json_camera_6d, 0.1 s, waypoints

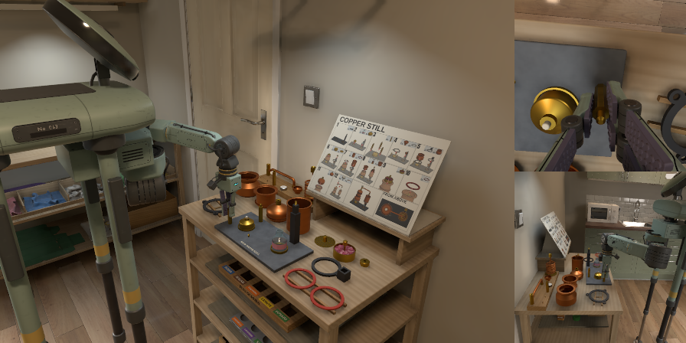R -100 143 1363, 1 93 38, -68 -27 68, 13. Base. Camera 715, 0 -93 -38
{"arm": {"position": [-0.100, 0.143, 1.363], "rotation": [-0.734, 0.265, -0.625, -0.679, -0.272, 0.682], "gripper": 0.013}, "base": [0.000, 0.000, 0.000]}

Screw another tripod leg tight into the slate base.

{"arm": {"position": [-0.101, 0.143, 1.362], "rotation": [-0.980, -0.069, 0.184, 0.197, -0.372, 0.907], "gripper": 0.009}, "base": [0.000, 0.000, 0.000]}
